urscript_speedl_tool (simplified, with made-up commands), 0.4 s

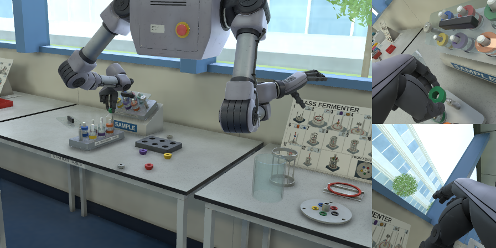R 468 274 1458, 82 50 27, 48 -87 16, 96, tips 15 -12 123, 26 105 124, 5 106 125, -16 106 122, -40 102 103. L -354 477 1934, -1 100 0, 50 0 -87, 26, tips 15 -25 124, 22 -67 126, 5 -66 125, -12 -43 56, -28 -40 51. Base. Camera 1425, 1 27 96, 100 -3 0

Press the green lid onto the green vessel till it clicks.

right: speedl(in_tool([0.000, 0.000, 0.000, 0.00, 0.00, 0.00]), a=5)
right: rq_move(0)
right: set_thumb([0.000, 0.000, 0.000])
right: set_index([0.000, 0.000, 0.000])
right: set_middle([0.000, 0.000, 0.000])
right: set_ring([0.000, 0.000, 0.000])
right: set_little([0.000, 0.000, 0.000])
left: speedl(in_tool([-0.114, 0.001, 0.027, 0.00, -0.02, 0.42]), a=5)
left: rq_move(225)
left: set_thumb([0.000, 0.005, 0.003])
left: set_index([0.000, -0.002, 0.000])
left: set_middle([0.000, 0.000, 0.000])
left: set_ring([0.000, 0.000, 0.000])
left: set_little([0.000, 0.000, 0.000])
set_base([0.000, 0.000, 0.000])
